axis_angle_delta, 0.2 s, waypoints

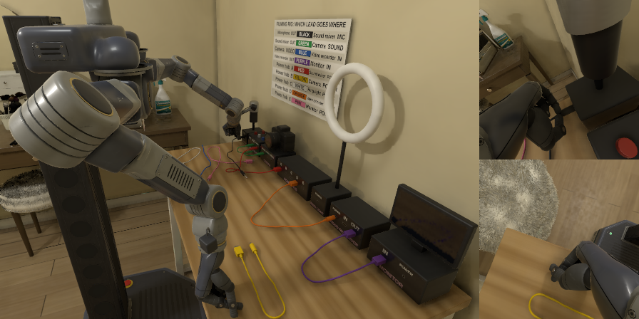R 250 -495 26, 61 -35 -71, -76 -3 -64, 0, tips 30 55 118, 19 39 120, 6 45 63, -10 43 56, -22 42 51. L 529 427 29, 23 2 -97, 10 -100 1, 0, tips 17 -38 106, 19 -53 107, 7 -45 62, -10 -42 56, -22 -42 51. Base. Camera 131 -900 567, 27 87 -43, 96 -29 0

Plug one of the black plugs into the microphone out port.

right position: 0.1 0.0 0.0; rotation: -0.30 0.95 0.02 0.1; thumb: -0.8 2.2 -1.3; index: 0.6 -2.4 -1.8; middle: 0.0 0.0 0.0; ring: -0.1 0.0 -0.1; little: 0.1 0.0 0.1
left position: 0.9 0.0 0.1; rotation: -0.03 -0.65 -0.76 0.4; thumb: 0.2 -1.1 -0.5; index: 0.2 0.9 -0.5; middle: 0.0 0.0 0.0; ring: 0.0 0.0 0.0; little: 0.0 0.0 0.0
base: 0.0 0.0 0.0
